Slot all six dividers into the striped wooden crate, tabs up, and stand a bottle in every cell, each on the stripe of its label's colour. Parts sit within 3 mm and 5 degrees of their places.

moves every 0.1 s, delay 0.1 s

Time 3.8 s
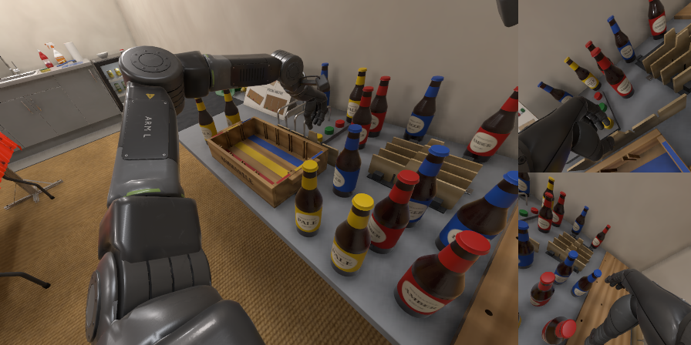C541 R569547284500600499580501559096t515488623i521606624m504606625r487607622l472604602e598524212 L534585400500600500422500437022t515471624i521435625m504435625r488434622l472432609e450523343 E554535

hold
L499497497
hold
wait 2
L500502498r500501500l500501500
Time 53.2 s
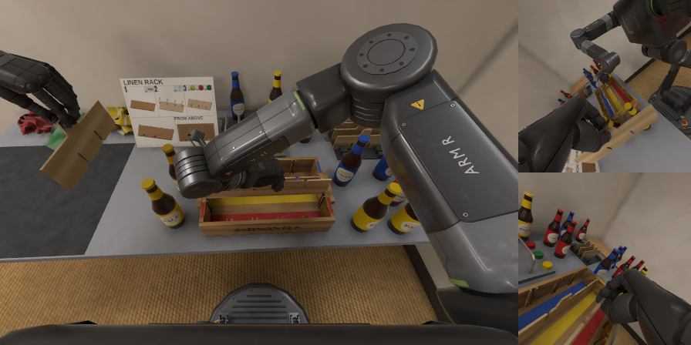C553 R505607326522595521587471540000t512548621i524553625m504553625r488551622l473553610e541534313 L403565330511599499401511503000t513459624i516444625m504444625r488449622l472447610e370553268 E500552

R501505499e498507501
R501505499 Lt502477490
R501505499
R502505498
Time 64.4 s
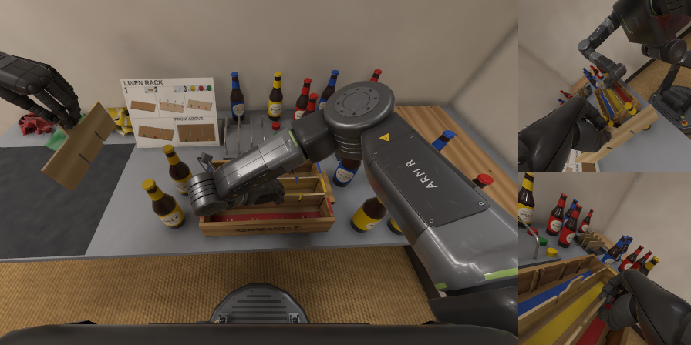C553 R505625326521595522588472539008t513539622i521563625m504560624r488561622l473563609e541551314 L402566331511599499401511503000t513459624i516444625m504444625r488449622l472447610e370553268 E500552

R504464501499498500500t503500500i500497499m500501500e506468499
R510456504498495500500t503500501i500498500m500501501
R516454507496491501500t502498501i500499500m500502501
R520455510495487502500t502495502i500501501m500502501e531449492
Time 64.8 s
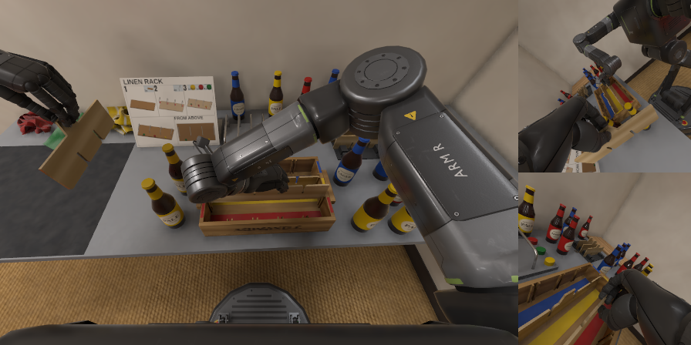C553 R507611327520596521586473542008t513538622i521562624m504560624r488564622l472566609e545539314 L403565330511599499401511503000t513459624i516444625m504444625r488449622l472447610e371553268 E500552

R522455512494485502500t501493502i500502501m500503501e531436483
R523455512494485502500t500493502r500501500l500501500e533438477
R522455511493485502500
R522454511494485502500t500498500
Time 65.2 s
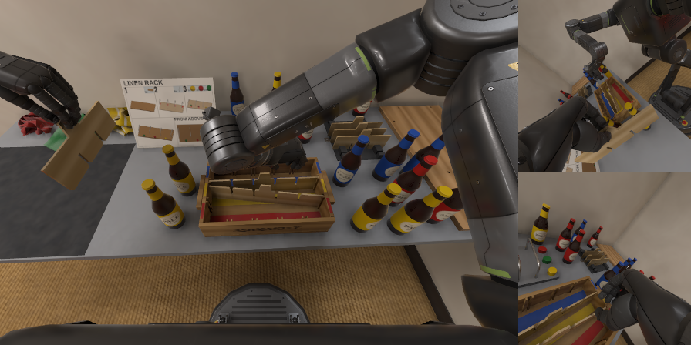C553 R514594331514598517577479560017t515532624i521563626m504563625r488564622l472566609e558517309 L402566330511599499401511503000t513459624i516444625m504444625r488449622l472447610e370553267 E500552

R523455512494484502500
R523457512494485502500i500501500
R519465509495488502500
R513475506497491501500
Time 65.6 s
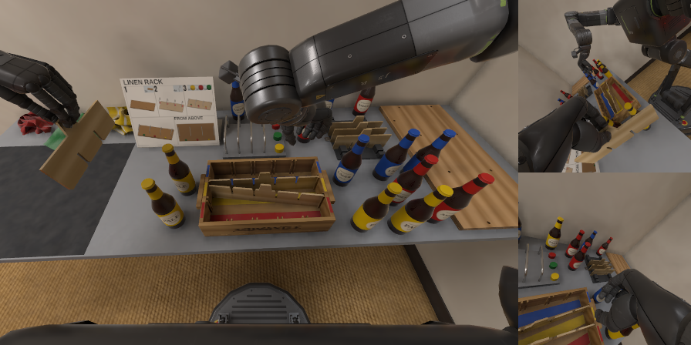C553 R523576336508599510563487576019t515530624i521564626m504564626r488565622l472567609e577507300 L402565330511599499401511503000t513459624i516444625m504444625r488449622l472447610e370553268 E500552

R506487502
hold
R501499499500500500500
hold
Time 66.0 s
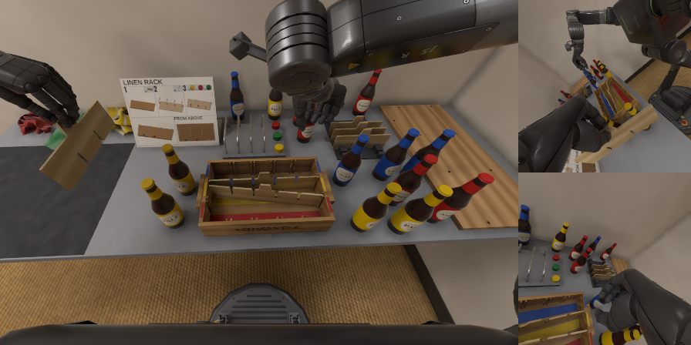C553 R525569337506599508557490582019t515530624i521564626m504564626r488565622l472567609e584506297 L402565331511599499401511503000t513459624i516444625m504444625r488449622l472447610e370553268 E500552

hold
R502499499
hold
hold
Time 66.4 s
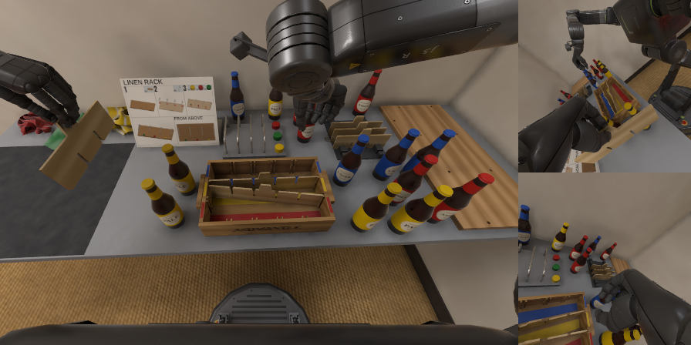C553 R526569337506599508557490582019t515530624i521564626m504564626r488565622l472567609e584506297 L402565330511599499401511503000t513459624i516444625m504444625r488449622l472447610e370553268 E500552

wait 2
R497506498500496500500
R492513497500492500500i500499500r500499500l500499500
R485521496500487500500e493506507
R481526495500485500500t500501500m500499500
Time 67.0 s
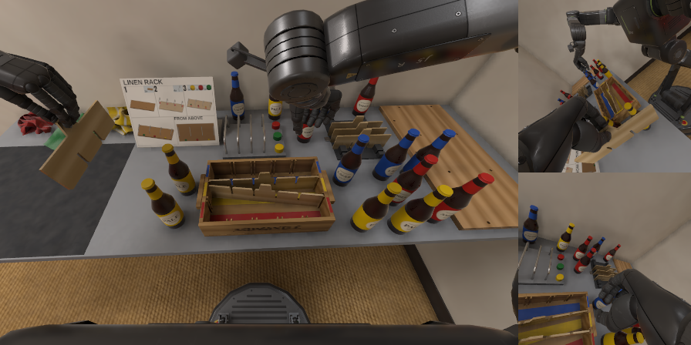C553 R523573337506599508551490585019t515530624i521564626m504564626r488564622l472566609e583507298 L402565331511599499401511503000t513459624i516444625m504444625r488449622l472447610e370553268 E500552

R479529494500483500500
R480529494500482501500i500499500r500499500l500499500
R480529494500482501500
R481530494500482501500t500501500m500499500r500499500
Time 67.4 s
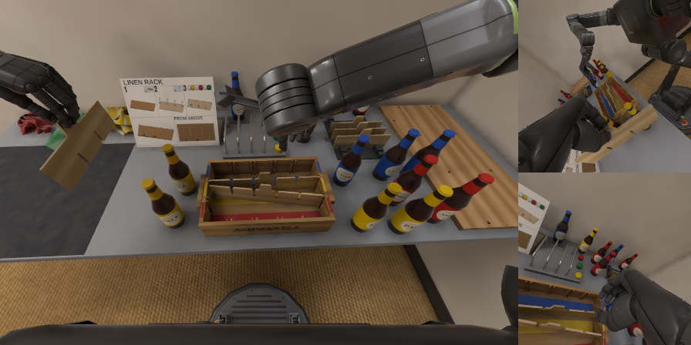C553 R516583336504599509533490594018t515531624i521563626m504563626r488564622l472566609e581511302 L402565331511599499401511503000t513459624i516444625m504444625r488449622l472447610e370553268 E500552

R481530494500482500500i500499500
R483531495500483500500
R486531496500486500500
R490532497500490501500
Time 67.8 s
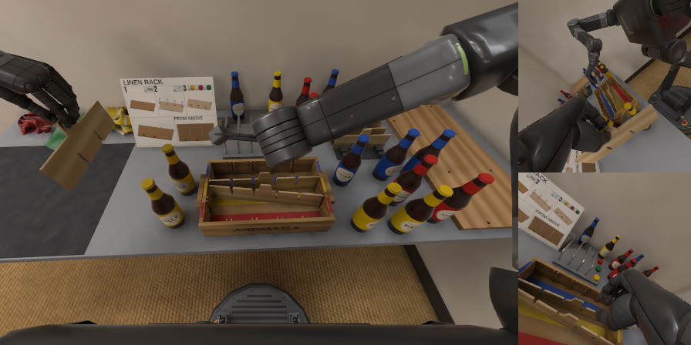C553 R508595334502600509509490599016t515532624i521562626m504562626r488563622l472565609e578518306 L402565330511599499401511503000t513459624i516444625m504444625r488449622l472447610e370553268 E500552

R494531497
R497531498
R499531499501500500500e488519509
R500531499
